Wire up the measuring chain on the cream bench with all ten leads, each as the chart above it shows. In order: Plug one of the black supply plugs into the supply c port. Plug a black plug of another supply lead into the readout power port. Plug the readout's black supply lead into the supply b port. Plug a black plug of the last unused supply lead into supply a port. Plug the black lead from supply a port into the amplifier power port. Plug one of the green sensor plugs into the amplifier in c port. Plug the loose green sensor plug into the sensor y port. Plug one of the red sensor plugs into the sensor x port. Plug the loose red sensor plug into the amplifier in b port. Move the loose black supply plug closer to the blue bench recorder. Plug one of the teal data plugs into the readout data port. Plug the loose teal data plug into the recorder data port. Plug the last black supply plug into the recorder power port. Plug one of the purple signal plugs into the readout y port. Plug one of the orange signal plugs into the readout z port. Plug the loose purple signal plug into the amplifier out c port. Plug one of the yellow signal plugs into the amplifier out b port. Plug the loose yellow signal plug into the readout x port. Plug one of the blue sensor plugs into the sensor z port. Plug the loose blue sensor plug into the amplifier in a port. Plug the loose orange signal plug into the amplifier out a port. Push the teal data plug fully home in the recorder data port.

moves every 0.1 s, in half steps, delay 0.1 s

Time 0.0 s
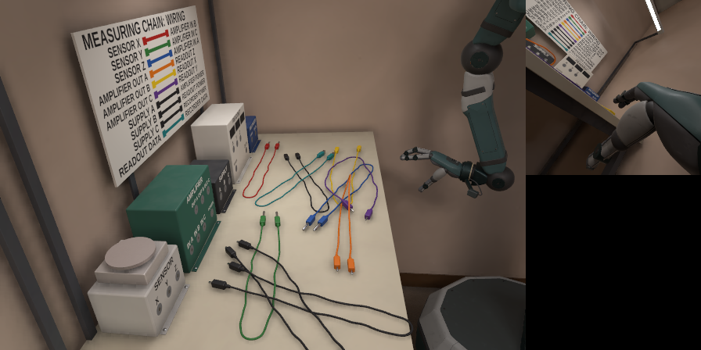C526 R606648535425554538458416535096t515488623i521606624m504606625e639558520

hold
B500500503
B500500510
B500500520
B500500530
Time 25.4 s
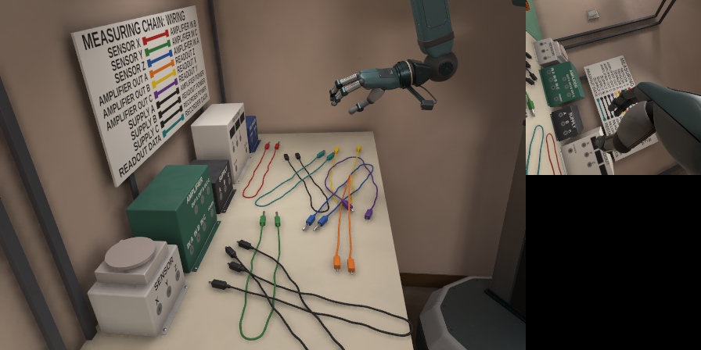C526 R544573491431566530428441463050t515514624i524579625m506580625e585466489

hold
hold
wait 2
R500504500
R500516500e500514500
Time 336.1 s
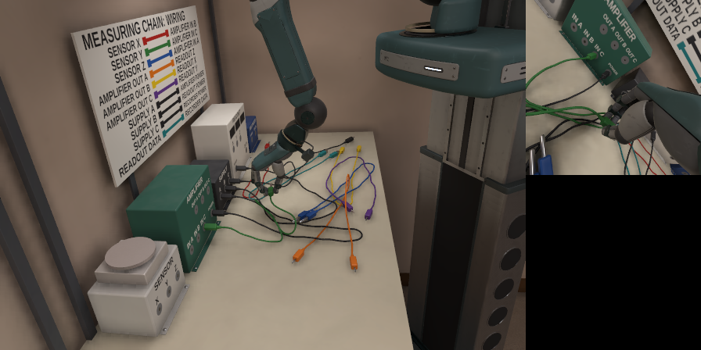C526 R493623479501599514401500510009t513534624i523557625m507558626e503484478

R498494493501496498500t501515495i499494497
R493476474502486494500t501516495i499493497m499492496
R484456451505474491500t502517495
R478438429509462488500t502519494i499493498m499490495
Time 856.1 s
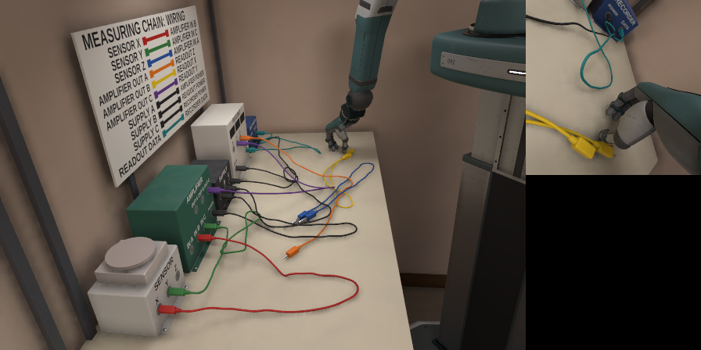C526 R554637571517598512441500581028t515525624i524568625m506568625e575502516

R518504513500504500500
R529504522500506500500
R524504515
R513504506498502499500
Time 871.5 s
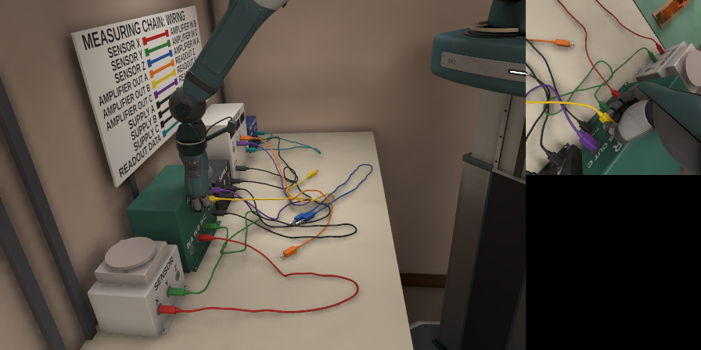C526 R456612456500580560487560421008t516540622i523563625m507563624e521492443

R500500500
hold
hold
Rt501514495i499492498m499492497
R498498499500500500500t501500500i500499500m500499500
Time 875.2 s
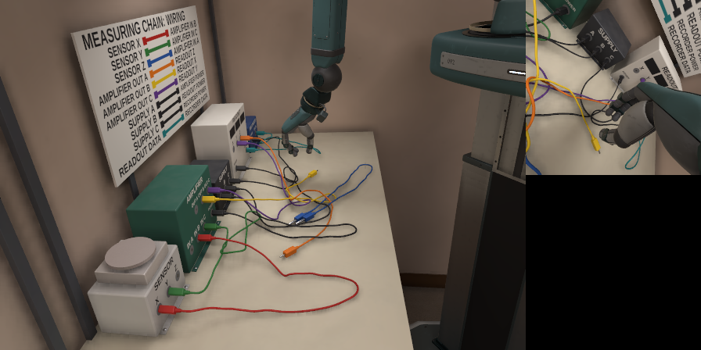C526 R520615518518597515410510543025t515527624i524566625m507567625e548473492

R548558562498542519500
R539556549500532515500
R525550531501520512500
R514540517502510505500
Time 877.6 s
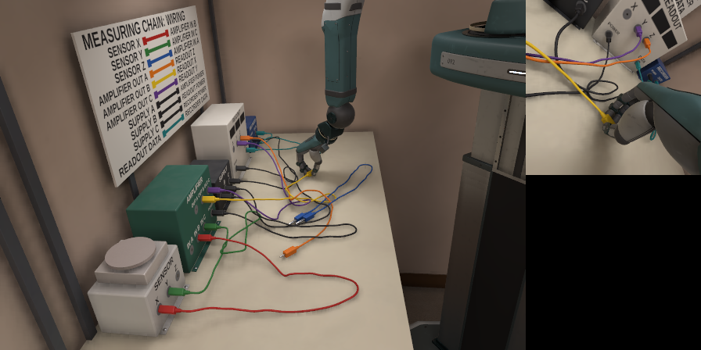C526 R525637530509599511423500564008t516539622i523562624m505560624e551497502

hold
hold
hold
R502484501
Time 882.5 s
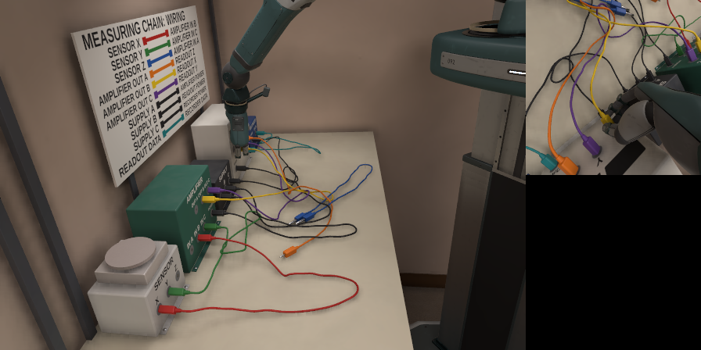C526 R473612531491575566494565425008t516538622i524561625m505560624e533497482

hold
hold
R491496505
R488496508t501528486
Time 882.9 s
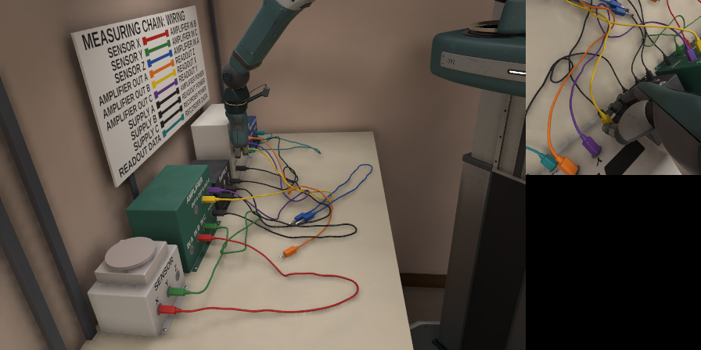C526 R473612531491575566494565425008t516538622i524561625m505560624e533498482

R489496506
hold
hold
hold
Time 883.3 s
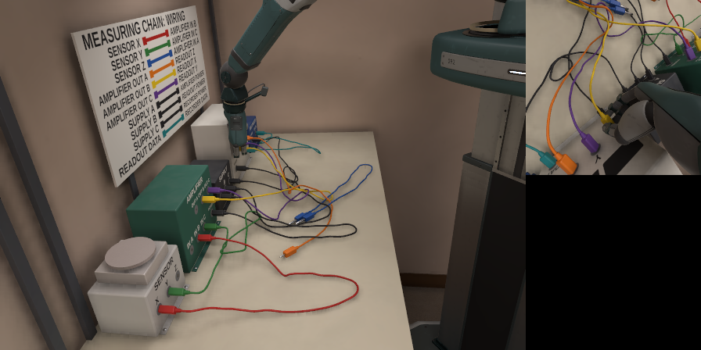C526 R472612531491575566494565425008t515538622i524561625m505560624e533499482

R490496507
R488496508
R488496508
R488496508
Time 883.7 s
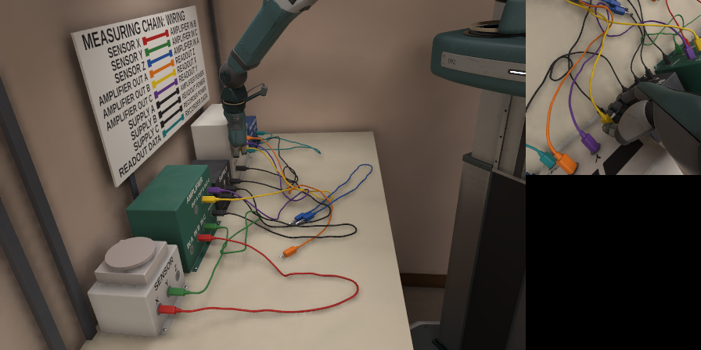C526 R472612532491575565494565424008t515538622i524561625m505561624e533500482

hold
Rt501527487m500483491
hold
R485496509
R482496509
R482496509
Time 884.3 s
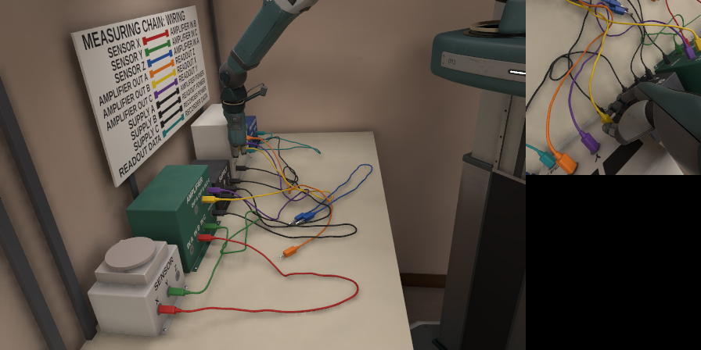C526 R471612532491575565494565424008t516538622i525561625m504561624e533501482

Rt503529485m501484492
hold
R490496507
hold
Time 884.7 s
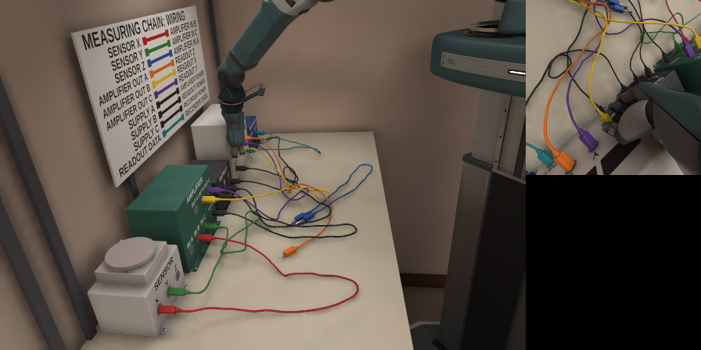C526 R470612532491575565494565424007t517539622i525562625m507561625e533501482

R495500502
R498502499
R498500499
R498500499
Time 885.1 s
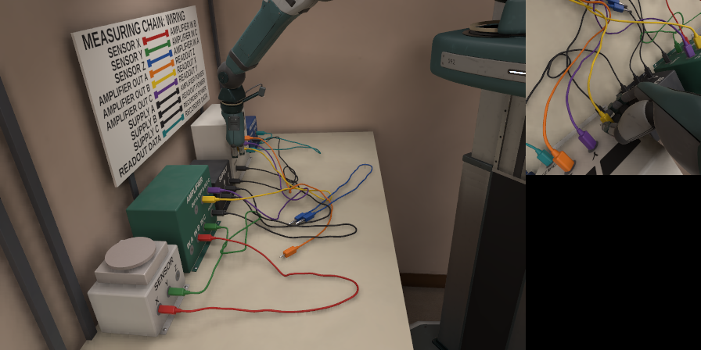C526 R470612532491575566494565425007t518539622i525562625m507561624e533500482

hold
hold
Rt501515494i498492497m499492496
Rt500501500i500499500m500499500
R500500500t500498500i500502500m500502500
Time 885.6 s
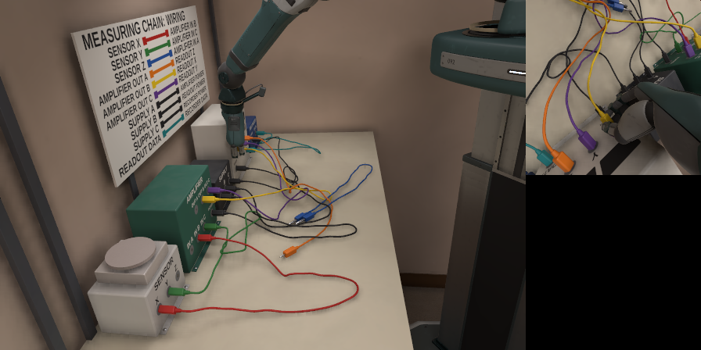C526 R470612532491575566493565425008t518538622i525562625m507561625e533500481

Rt500496500i500504500m500504500
hold
hold
Rt499496501i500499500
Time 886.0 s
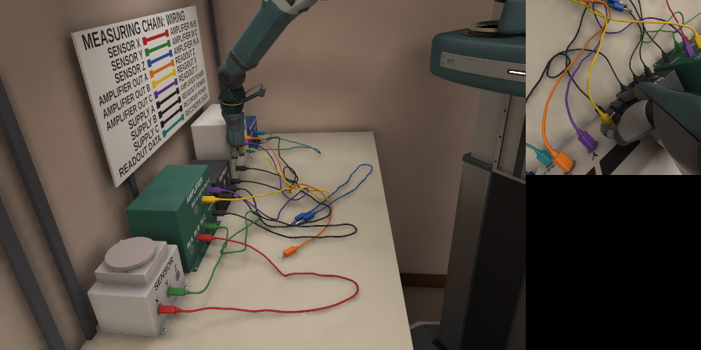C526 R470612532490575566493566425016t518534623i525566625m507565625e533500481

Rt498495501i499499500
R501496498
R509488491t498497501
R519476482t499497501i500501500m500501501
R535464472
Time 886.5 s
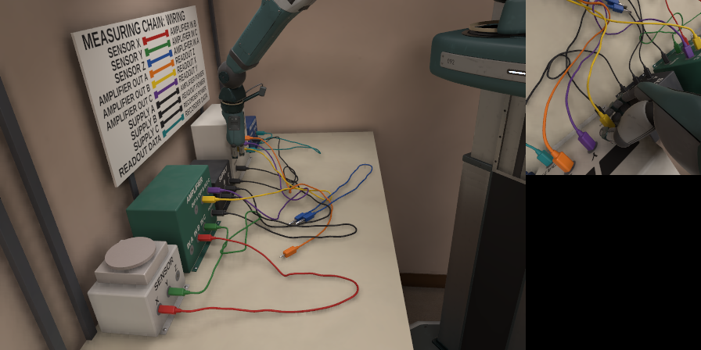C526 R471611530490575566493566425022t516529624i524565625m507565625e533494481

R549454465500504500500i500501500m500501500
R555458462498516504500
R553470461499530506500
R543490458498542510500
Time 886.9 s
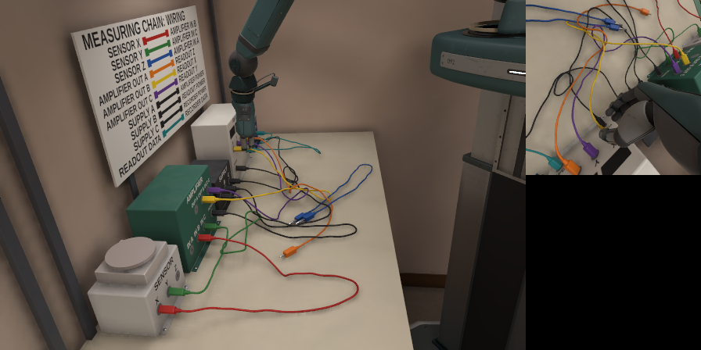C526 R482602523494574567485565426024t515527624i524566625m507566625e536476478

R531504457496552514500
R526512457496556518500
R524512458493556519500
R524510458493558519500
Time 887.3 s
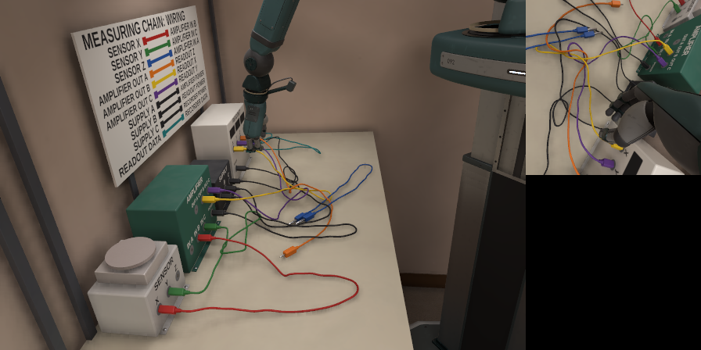C526 R490603513511577563450559437024t515527624i524566625m507567625e537470476

R523506460491556520500
R526502459491556520500
R526500459488556521500
R526500459487554523500
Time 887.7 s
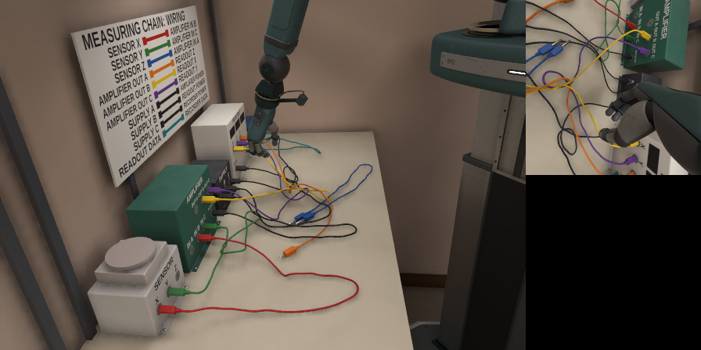C526 R496604504523583550420545461024t515527624i524566625m507567625e538466473

R525498461487554523500
R527498462485554522500
R528502462483554523500
R528510462482552525500
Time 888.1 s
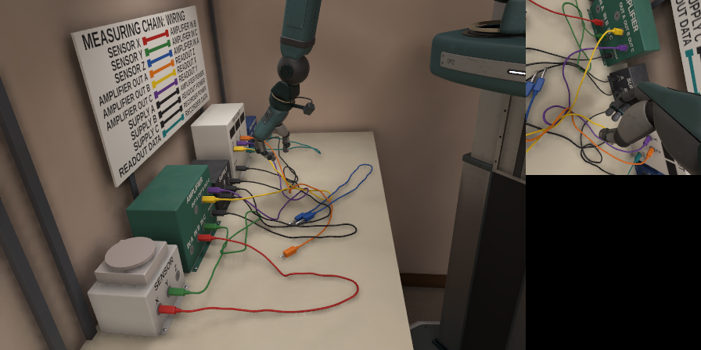C526 R502604495524592530404527494024t515527624i524566625m507567625e539463472

R528520462482552525500
R528534462479552526500
R530544463479550526500
R531552461477548527500
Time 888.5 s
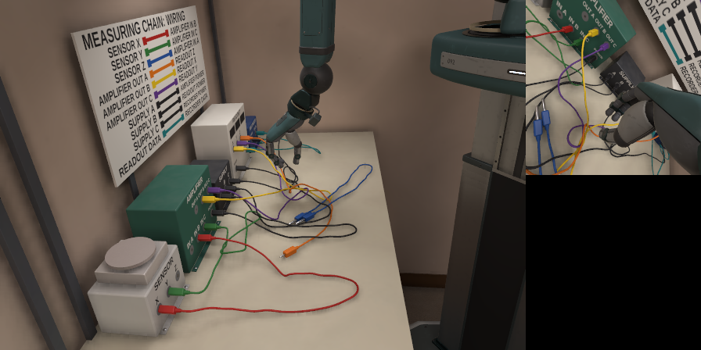C526 R508610486513599508405510530024t515527624i524567625m507567625e537468473

R530554463477546527500
R526558468480540524500
R521558474483532518500
R515552483488520512500
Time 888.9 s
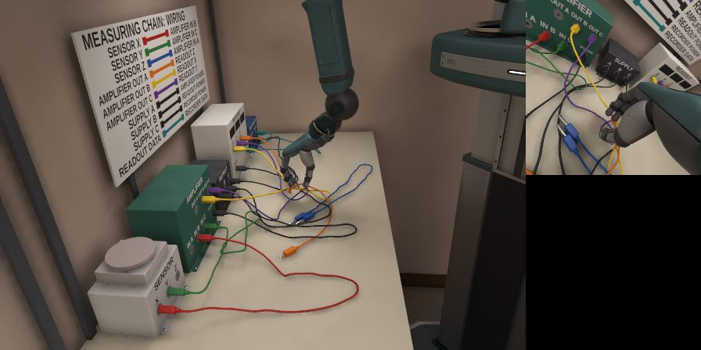C526 R513622478495599490419501558024t515527624i524567625m507567625e531484474

R509540491494510508500
R504524495498504504500
hold
hold
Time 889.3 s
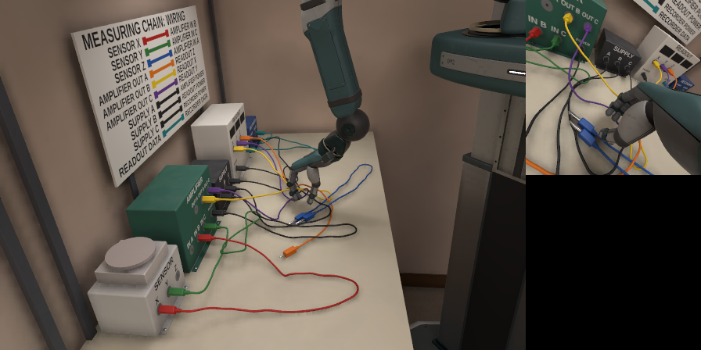C526 R514629476489598487423500564024t515527624i524567625m507567625e530492475

hold
R491502491500496500500t500504499i500499500m500499500
R481504480500492500500t501516496i499493499m499493498
R474508470500490500500t500506499i500498500m500498500
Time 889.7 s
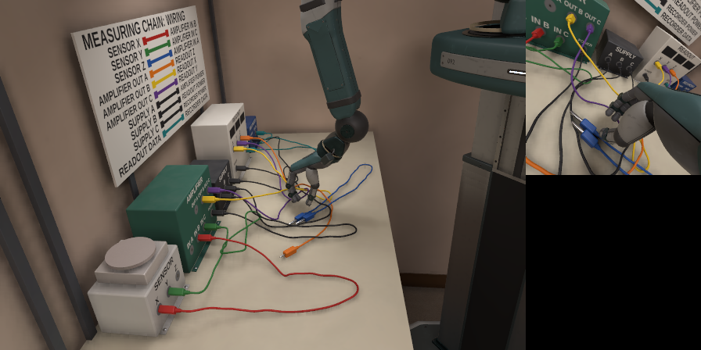C526 R513630474489599487422500562017t516533623i524564625m506564625e529492473

R468510465500488500500t501516495i499492498m499492497
R468510465500488500500t500499501i500499500m500499500
R472512470500490500500t501510497i499493498m500494498
R481516478500494500500t499489503i501503501m501503502
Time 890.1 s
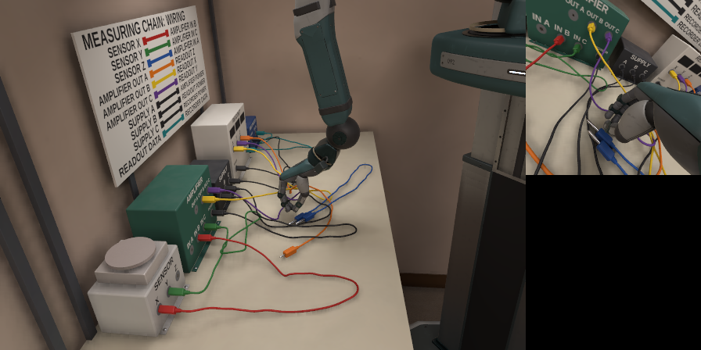C526 R506632467491599486417500555003t516542622i523559624m506559623e526494466

R490518489500496500500m500503502
R495516496
R498514499
R500508500
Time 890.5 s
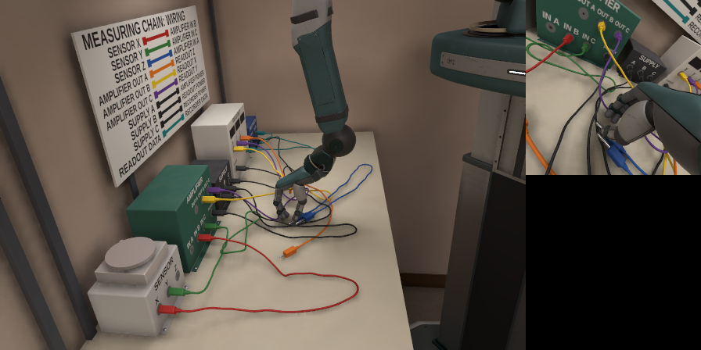C526 R505636466491599486416500554015t515532624i524562625m506562625e525497465

R501504498t500497500i500503500m500503500
Rt500497500
R502502496t500494500i500504500m500505500
R504502495t500496500m500503500
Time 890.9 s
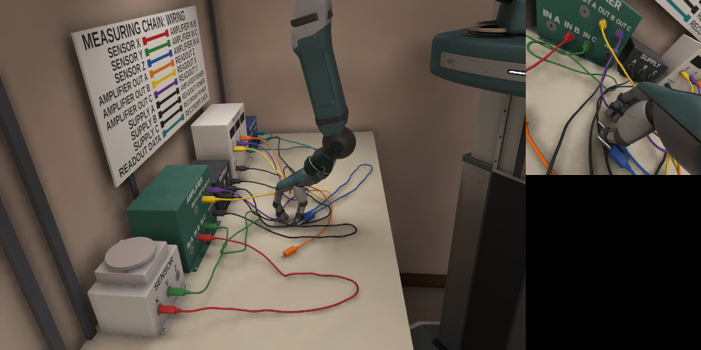C526 R505637465491598485416500553022t515528624i524565625m506565625e525498464

R505500494500498500500t500495500i500505500m500504500
R503500495m500503500
R503500495t500496500i500505500m500505500
R503500495
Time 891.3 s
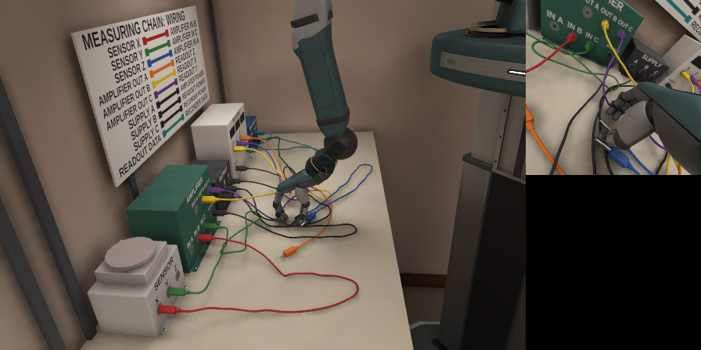C526 R506637464491599485415500553032t515524624i524570625m506570625e525498464

R503500495t500495500i500504500m500505500
R503500495500498500500
R504500495
hold
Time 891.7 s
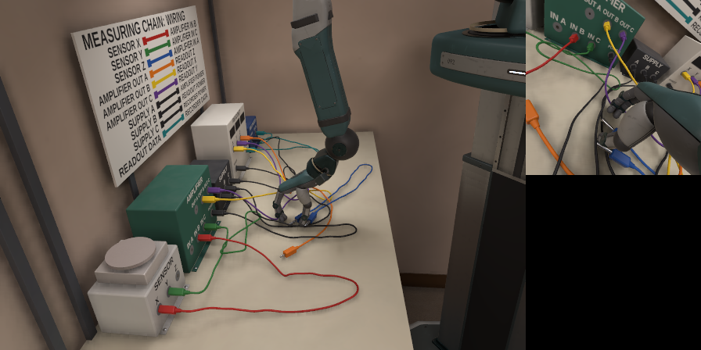C526 R506637463491599485415500552040t515520624i524574625m506575625e524498463

R501500498
hold
hold
hold
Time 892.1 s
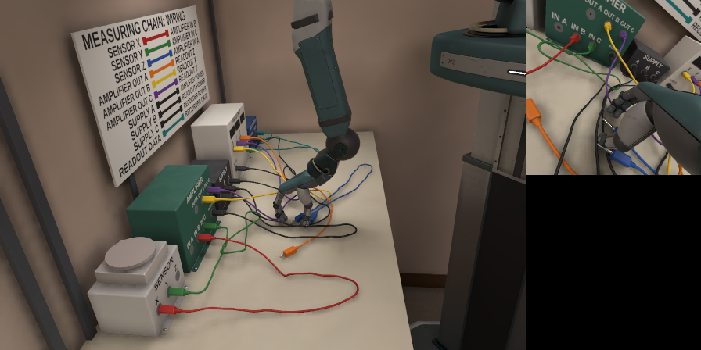C526 R506637463491598485415500552040t515519624i524574625m506575625e524498463

hold
hold
Rt500501500m500499500
R502500505500502500500t501504500i500499500m500498500
R504500511t501514498i499494499m500494498
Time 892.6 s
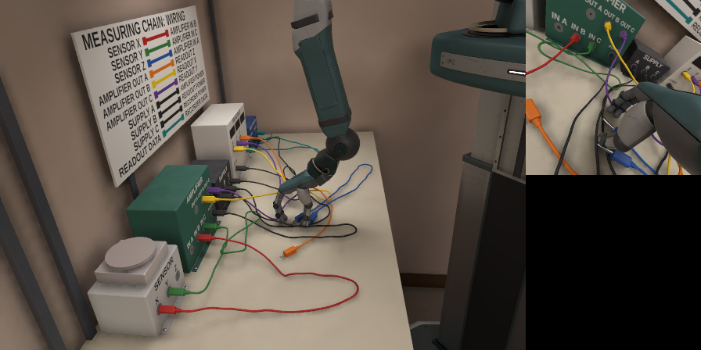C526 R506637463491598485415500552040t515520624i524574625m506575625e525498463

R503502512500504500500t502524494i499488498m500488497
R505502513500504500500t502526492i499486497m500487496
R509502513500504500500t499494503i501499502m500499502
R511502514500504500500t499490504i500504501m500503502
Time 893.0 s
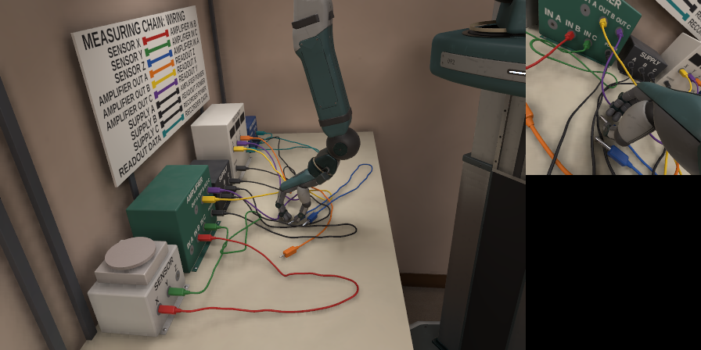C526 R507637465491598485416500554006t517542619i523563623m506563622e525499465

R513502515500506500500t500501501i500498500m500497500
R513502515t500495502i500501501m500502501
R510500511500504500500t499493502i501500501m500501501
R509500509500504500500t499494502i500499501m500503502
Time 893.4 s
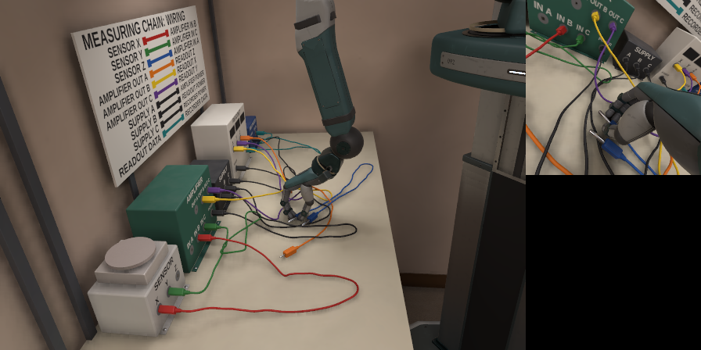C526 R510637468490599486418500557015t516534623i524565625m506564624e526499469

R506502505t500508498i500497499m500497500
R506502501t502518495i499493498m500493498
R505502498500500500500t500498500i500499500m500498500
Rt499492502i500501501m500500501
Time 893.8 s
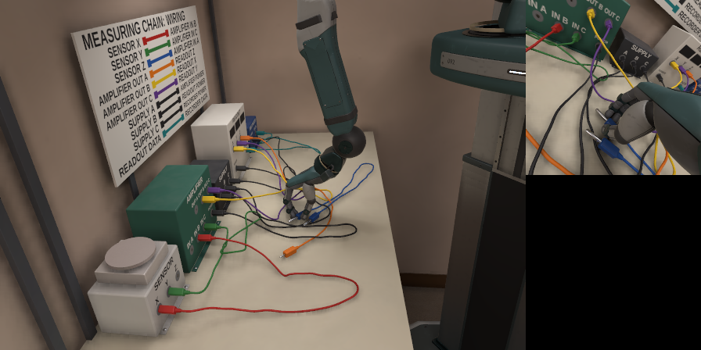C526 R511637469490598486419500559009t516539623i524562625m506562624e527500469

Rt499491502
Rt500497501m500501501
R500502500t501505499i500497499m500499500
Rt501513496i499494498m500496498
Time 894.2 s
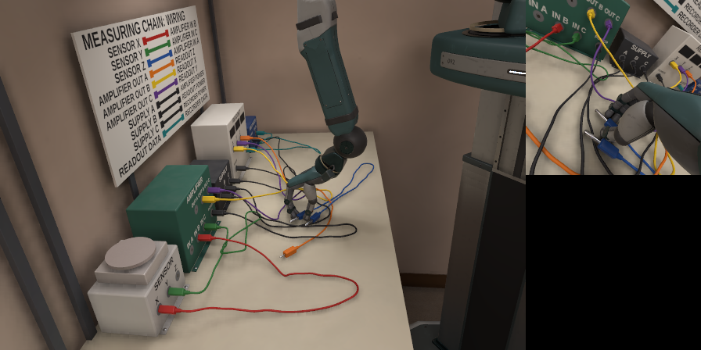C526 R511637469490598486419500559017t515531624i524563626m506562625e527500469

Rt502523492i498489496m499490496
Rt504530485i498485494m499486493
Rt504530485i498484494m499485493
Rm499485493
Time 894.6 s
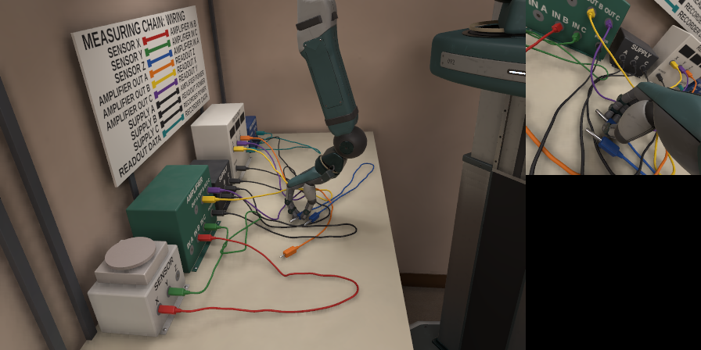C526 R512637469490598486419500559006t516539622i524559624m506560624e527500469

Ri497485494m499484492
hold
Rt503529485
hold
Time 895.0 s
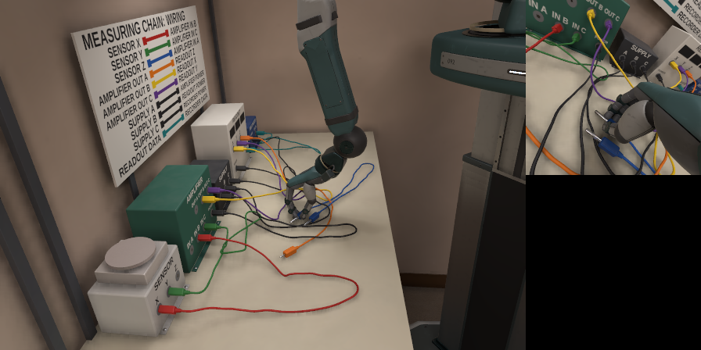C526 R511637469490598486419500559005t516539622i524557624m507560624e527500469

R500500500
hold
hold
hold
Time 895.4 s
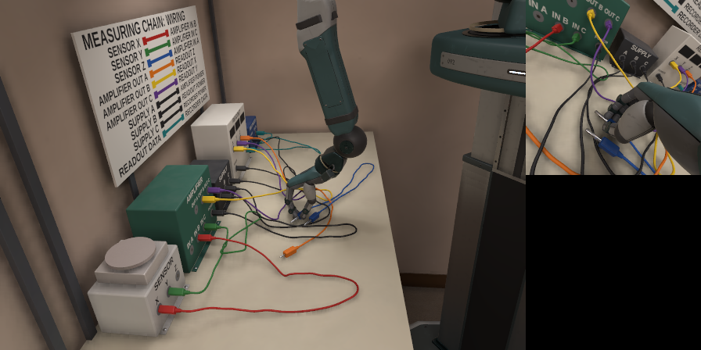C526 R511637469490598486419500559005t516539622i524557624m507560624e527499469

Rt503525488i498489495m498486493
R500502500t501511496i499495499m499494498
Rt500499500i500501500m501501500
R500504500t500497500i500503500m501503500
Rt500496500i500505500m501505500
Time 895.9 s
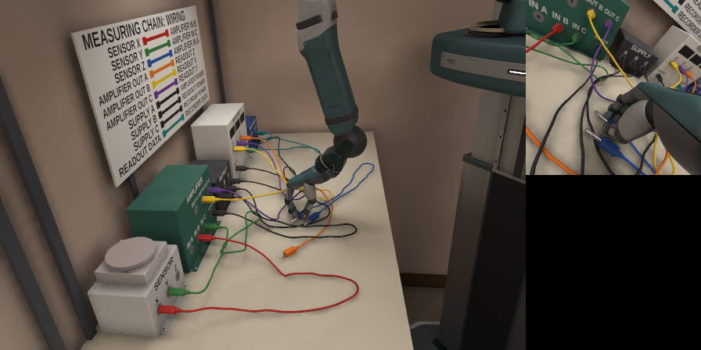C526 R511637469490598486419500559009t516536623i524559624m507562624e527500469

Rt500492500i500507500m500506500
Rt500491501i500508501m500508501
Rt500494501i500504501m499507502
Rm499506502
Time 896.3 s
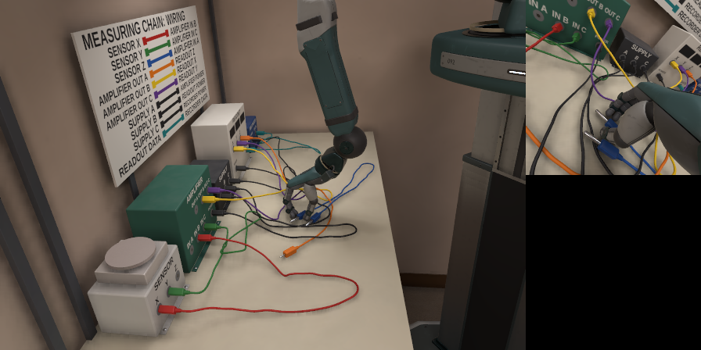C526 R511637469490598486419500559025t516528624i524567625m507568624e527500469

R504500506500502500500t499498501
R508502510500504500500m500505502
R509502513500504500500
R510502511500504500500t500501500
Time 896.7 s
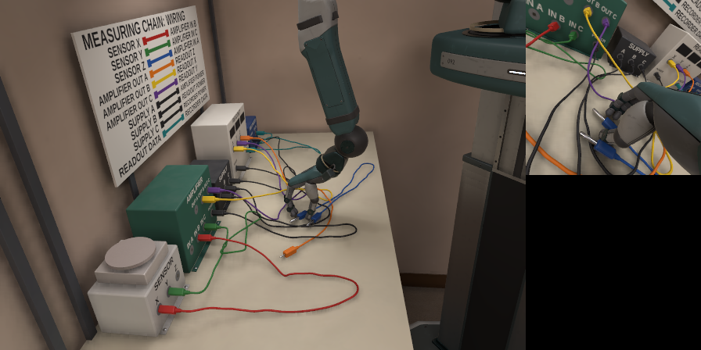C526 R513637471489598486420500560028t515526624i524567625m506571625e527500471

R506504507t500501500
R503504503m500501501
hold
Rt500504500i500498500m500498501
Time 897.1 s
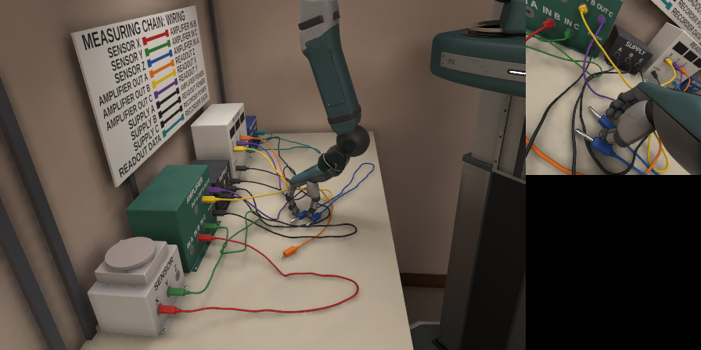C526 R513637472489599487421499561027t515527624i524567625m507571625e528500472

Rt500505500i500490500m500488500
Rt500505500m500488500
Rt500505500i500495500m500489500
Rt500499500i500501500
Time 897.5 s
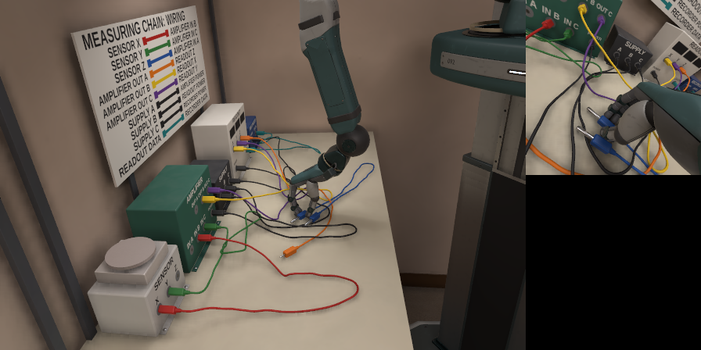C526 R513637472489599487421499561013t515531625i524559626m507559625e528500472

Rt501511496i499494498m499498498
Rt503525490i497486495m499493496
Rt504535483i496481492m499487493
Ri496481492m499486493
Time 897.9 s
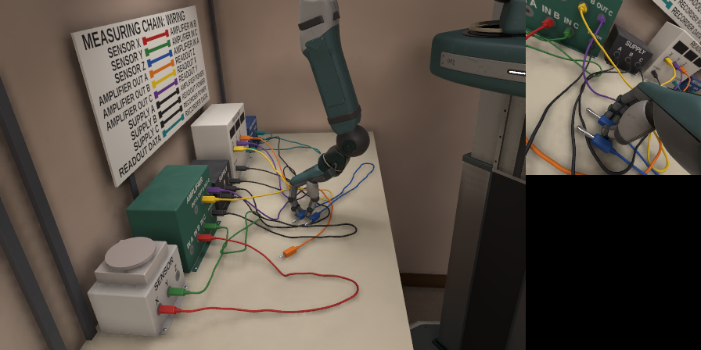C526 R514637472489599487421499561008t515535623i523559625m506558624e528500472

Rt505533483i497480491m499485492
Rt505533484
Rt505532484
Rt505531485i496482492m497486493
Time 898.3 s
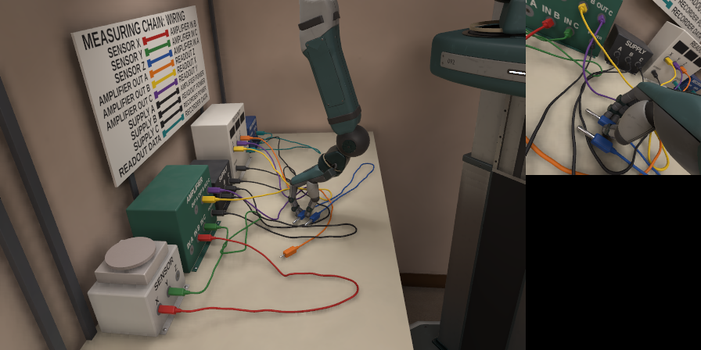C526 R514637472489599487421499561007t514535623i525557625m508558624e528500472

R500500500t505528488i496485494m497488495
R498484499498502499500t505525489m498489495
R497464497t505525490
R489442486494504499500t504520493i498487495m500492496
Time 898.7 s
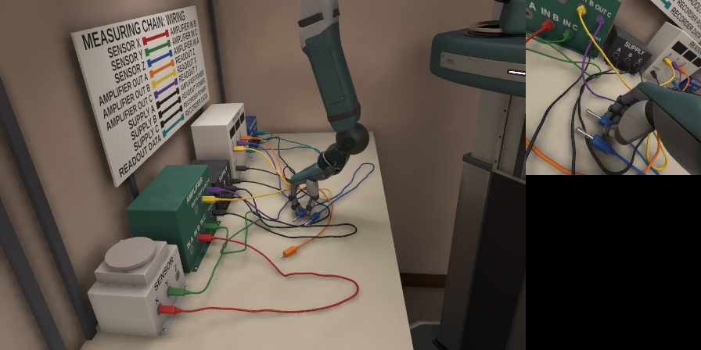C526 R513634472489598486421500562008t514535623i523558625m506558625e528496472

R479426475487508500500t504516495i499489496m500494497
R467416458477514498500t504517494m500493497
R454410443471520495500t504520493i498488496m500492497
R446416431466524493500t505523491i497487495m500491496
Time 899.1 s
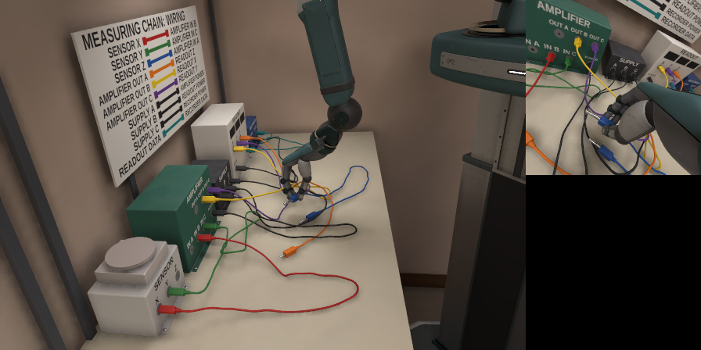C526 R506616463488595472428511569009t514535624i525558625m506559625e529476463

R441428422464528492500t505525490i496486494m499489495
R436448415463532489500t505524490
R429468410465536486500m499490495
R426486404466540484500i498486494
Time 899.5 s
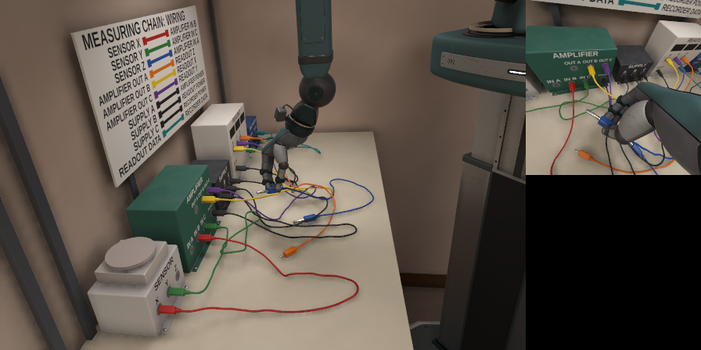C526 R492604444486585450448536577008t514535624i523558625m506558625e531463448

R425500401469544481500
R426516402472546480500
R430528404476546480500
R436540411482544481500
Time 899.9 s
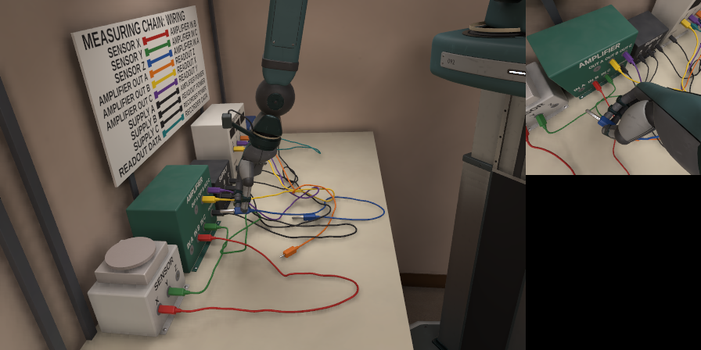C526 R476606423478576439483559579008t514535624i523558625m506558625e528468433

R441550418487542481500
R450556433491534485500
R460558453494526489500
R472556474496516494500
